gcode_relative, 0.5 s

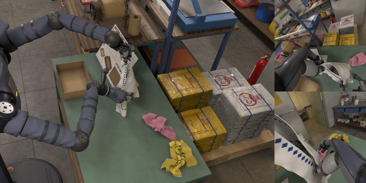R 682 -38 1129, 62 48 -62, 61 -79 0, 50, tips 15 15 124, 24 79 125, 6 79 125, -10 40 66, -21 39 59. L 698 32 1293, 5 -7 -100, -79 -61 0, 0, tips 15 -39 125, 25 -48 125, 6 -48 126, -10 -43 56, -22 -42 51. Base. Camera 226 -1037 2270, 33 62 -72, 93 -36 11

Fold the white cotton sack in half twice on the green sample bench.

T1 G91 G1 X0.0 Y0.0 Z0.0 A0.0 B0.0 C0.0 S33.9
T1 M100 (thumb) 0.1 6.4 0.1
T1 M100 (index) 0.1 -6.8 0.1
T1 M100 (middle) 0.0 -7.0 0.0
